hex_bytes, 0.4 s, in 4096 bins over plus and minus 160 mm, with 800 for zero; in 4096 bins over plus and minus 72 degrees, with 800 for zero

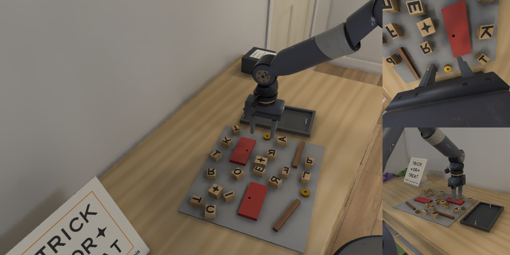R 178 686 800, 1 100 0, -91 1 42, 53. Camera 1553, -5 63 77, 100 7 0

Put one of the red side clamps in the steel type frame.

A32A1F86A7FB7F980275A
